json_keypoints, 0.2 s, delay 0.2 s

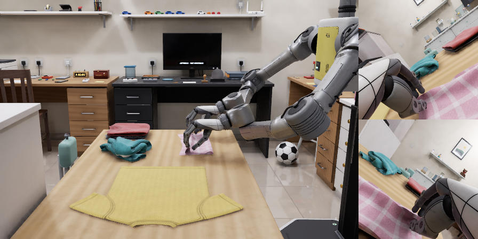R 661 -93 793, 49 4 -87, 87 6 49, 15, tips 16 35 134, 25 66 135, 7 66 135, -11 67 131. L 671 143 794, 49 3 -87, -87 -6 -49, 13, tips 16 -36 135, 25 -65 136, 6 -65 136, -12 -66 131. Base. Camera 679 1485 1222, 3 -97 -24, -100 -3 0
{"right": {"points": [602.3, -97.5, 898.0, 645.7, -94.0, 784.8, 676.3, -92.0, 802.1], "thumb": [16.0, 34.8, 134.1], "index": [24.7, 66.1, 135.2], "middle": [6.7, 66.1, 135.3], "ring": [-11.2, 67.0, 131.2]}, "left": {"points": [612.1, 140.1, 898.3, 656.8, 142.5, 785.8, 685.3, 144.3, 801.9], "thumb": [16.1, -36.0, 134.5], "index": [24.7, -65.1, 135.5], "middle": [6.3, -64.8, 135.6], "ring": [-11.6, -65.9, 131.3]}, "base": [0.0, 0.0, 0.000]}

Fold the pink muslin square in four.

{"right": {"points": [629.0, -96.7, 923.3, 636.4, -96.0, 801.4, 680.7, -93.2, 812.7], "thumb": [14.7, 28.4, 134.2], "index": [24.7, 72.9, 135.2], "middle": [6.7, 73.1, 135.3], "ring": [-11.2, 73.3, 131.2]}, "left": {"points": [636.4, 141.2, 924.2, 645.1, 141.6, 802.7, 685.8, 144.2, 812.8], "thumb": [15.0, -30.0, 134.5], "index": [24.7, -71.2, 135.7], "middle": [6.3, -71.0, 135.7], "ring": [-11.6, -72.0, 131.3]}, "base": [-0.1, -0.1, 0.000]}
